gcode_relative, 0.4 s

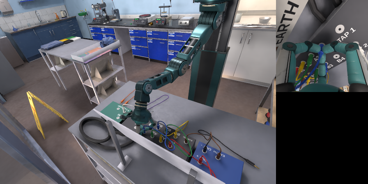R 695 -90 888, 2 5 -100, -98 -19 -3, 8, tips 0 -13 135, 9 5 135, -12 7 135. Base. Camera 1043 224 1503, -59 -54 -60, -60 79 -12

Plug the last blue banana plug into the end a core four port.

G91 G1 X0.0 Y-1.8 Z12.1 A0.0 B0.0 C0.0 S0.0
M100 (index) 0.1 1.1 0.2
M100 (middle) 0.1 0.9 0.1
